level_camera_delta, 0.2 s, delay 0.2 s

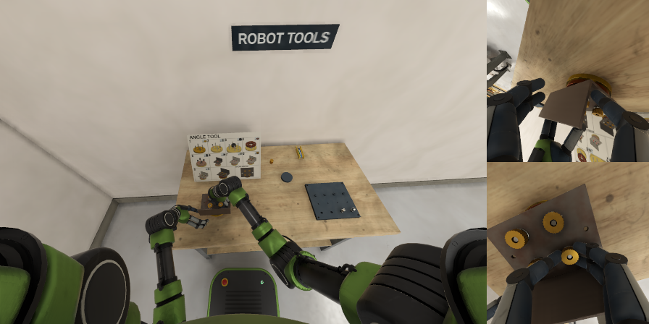R -123 818 358, 0 100 0, 98 0 -22, 14, tips 0 -15 144, 12 16 147, -12 16 146. L -209 800 285, 61 77 17, -58 29 76, 69, tips 0 44 145, 12 -42 146, -12 -42 147. Base. Head 0 52. Camera 887, 0 78 62, 100 0 0

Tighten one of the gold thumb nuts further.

R500499500500501500507t500496500i500504500m500504500 L500500500500500500499t500499500i500500500m500500500 B500500500 E500500
